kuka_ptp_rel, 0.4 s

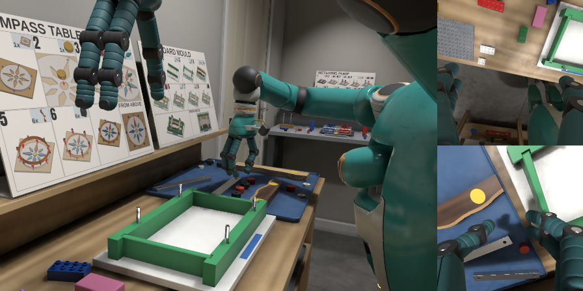R joints 79 67 -49 118 93 -100 11, 417 -204 980, 1 1 -100, 54 84 2, 40, tips 0 -29 146, 12 28 146, -12 28 146. L joints 115 79 -66 83 -72 115 -54, 470 337 1199, 0 0 -100, 0 -100 0, 126, tips 0 75 145, 12 -74 147, -12 -74 147. Torso joints 460. Base. Camera 298 702 1218, 19 -96 -19, -98 -20 5

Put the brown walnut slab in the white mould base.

R: PTP_REL {A1 -3.14, A2 7.03, A3 2.28, A4 3.40, A5 2.27, A6 1.20, A7 12.04}
R: GRIP(49.6)
R: SET_thumb({thumb_x 0.0, thumb_y -4.0, thumb_z 0.0})
R: SET_index({index_x 0.0, index_y 3.8, index_z 0.1})
R: SET_middle({middle_x 0.0, middle_y 3.9, middle_z 0.1})
